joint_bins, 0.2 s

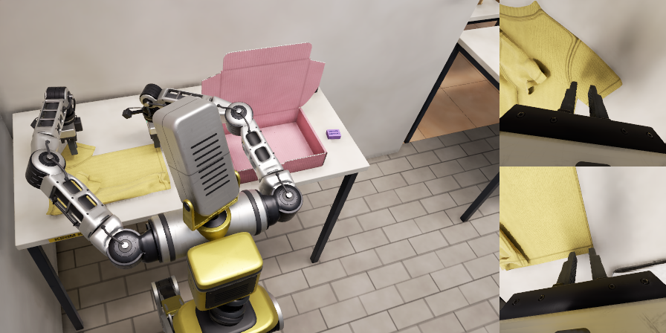R joints 104 -1 -102 56 -72 88 -31, 518 32 38, 0 0 -100, 100 -6 0, 24. L joints 110 32 -119 54 -64 93 -77, 557 301 49, -11 0 -99, 99 -6 -11, 22. Torso joints 230. Base. Camera -536 227 1196, 56 -31 -77, -38 -92 9

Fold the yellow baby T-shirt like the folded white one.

126 128 127 127 127 127 128 52 115 115 132 97 124 117 113 51 128 128 128 128
